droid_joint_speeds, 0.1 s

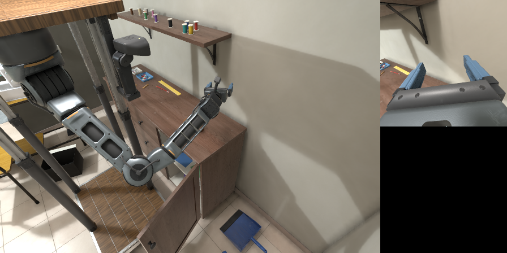R joints -13 45 -70 98 -87 36 -50, 476 643 1157, -50 86 -9, 86 51 8, 94. Torso joints 480. Camera 1036 9 1650, -59 45 -67, 64 76 -5

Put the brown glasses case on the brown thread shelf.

[-0.21, -0.50, 0.23, -0.29, 0.39, -0.40, -0.48, 0.00, 0.000]
